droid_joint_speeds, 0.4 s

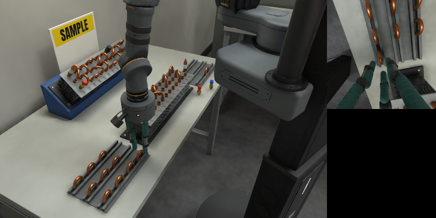R joints -8 -76 65 106 -2 11 115, 251 366 59, 0 -1 -100, 57 82 -1, 31. Torso joints 870. Base. Camera -292 692 678, 64 -49 -60, -61 -79 0

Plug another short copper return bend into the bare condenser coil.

[-0.01, 0.00, 0.09, -0.04, -0.05, -0.06, 0.09, 1.00, 0.000, 0.000, 0.000, 0.000]
